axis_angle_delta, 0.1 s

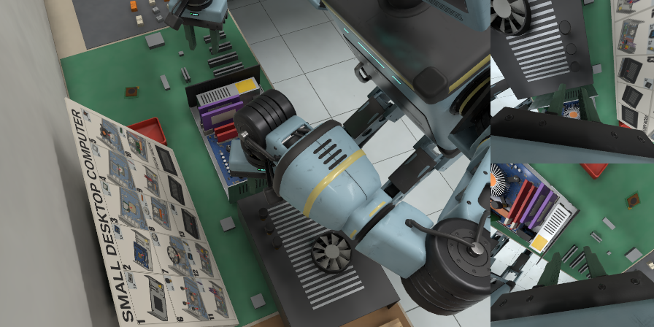R 401 -278 956, 0 0 -100, 70 -71 -1, 43. L 467 86 933, 0 0 -100, 82 -58 0, 25. Base. Camera 668 400 1641, -24 -45 -86, -87 50 -2

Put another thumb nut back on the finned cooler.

right position: 0.0 0.0 0.0
left position: 1.5 2.7 0.7; rotation: 0.00 0.00 1.00 21.0
